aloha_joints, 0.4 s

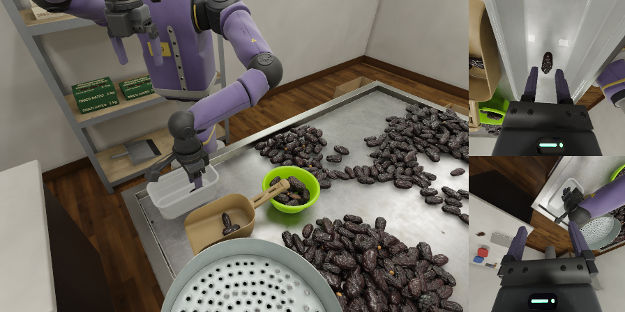R joints 114 2 -79 78 -71 106 -100, 323 58 342, 0 0 -100, 0 100 0, 68. L joints 69 40 -87 90 -109 78 6, 374 148 45, 0 1 -100, -70 -71 0, 28. Torso joints 431. Camera 792 362 536, -72 -19 -66, -21 98 -4
[1.200, 0.698, -1.519, 1.563, -1.904, 1.355, 0.112, 0.41, 1.994, 0.043, -1.377, 1.355, -1.244, 1.842, -1.748, 1.00, 0.431]

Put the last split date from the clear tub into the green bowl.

[1.141, 0.669, -1.540, 1.492, -1.949, 1.277, 0.093, 0.41, 1.994, 0.043, -1.377, 1.356, -1.244, 1.842, -1.747, 1.00, 0.431]
